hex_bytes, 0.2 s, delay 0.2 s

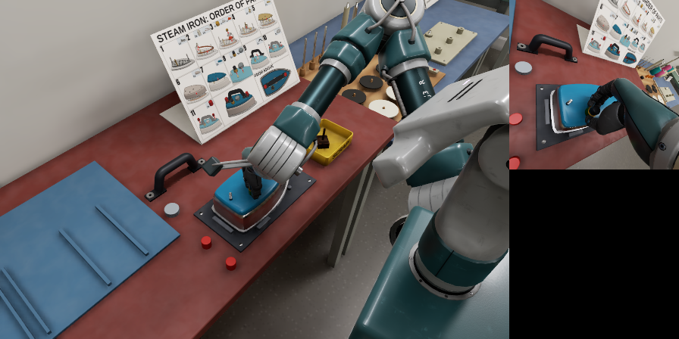R -1 611 526, -1 100 0, -19 0 98, 16, tips 15 31 124, 23 63 125, 6 63 125, -10 40 60, -21 40 55. Base. Camera 707, 0 72 69, 100 0 0

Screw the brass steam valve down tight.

7FE8028058027E79E8FBF8008008008008008008008008008018067ED7FE8077F3800800800
